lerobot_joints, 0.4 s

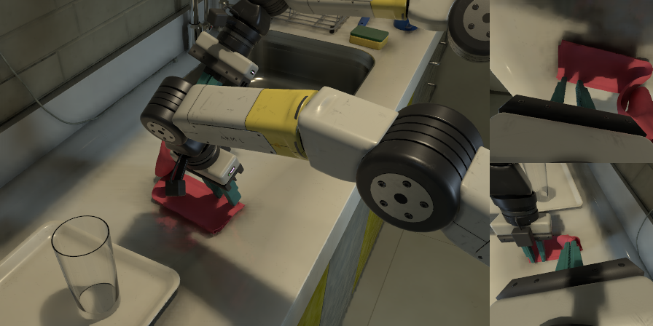R joints 12 62 27 38 6 65 -94, 870 -64 141, 29 61 -74, 95 -12 28, 2. L joints -7 67 -1 41 17 75 83, 778 -34 20, -8 -42 -91, 99 -17 -1, 23. Camera 431 575 654, 35 -69 -63, -89 -46 0
{"right_j1.pos": 11.6, "right_j2.pos": 61.9, "right_j3.pos": 26.9, "right_j4.pos": 37.7, "right_j5.pos": 6.5, "right_j6.pos": 65.0, "right_j7.pos": -94.3, "right_grip.pos": 2, "left_j1.pos": -7.5, "left_j2.pos": 66.6, "left_j3.pos": -1.0, "left_j4.pos": 41.1, "left_j5.pos": 17.3, "left_j6.pos": 75.3, "left_j7.pos": 82.9, "left_grip.pos": 21}

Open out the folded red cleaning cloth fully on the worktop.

{"right_j1.pos": 11.5, "right_j2.pos": 62.0, "right_j3.pos": 26.9, "right_j4.pos": 37.6, "right_j5.pos": 6.4, "right_j6.pos": 65.0, "right_j7.pos": -94.3, "right_grip.pos": 0, "left_j1.pos": -7.4, "left_j2.pos": 67.1, "left_j3.pos": -0.9, "left_j4.pos": 40.7, "left_j5.pos": 17.4, "left_j6.pos": 75.1, "left_j7.pos": 82.8, "left_grip.pos": 12}
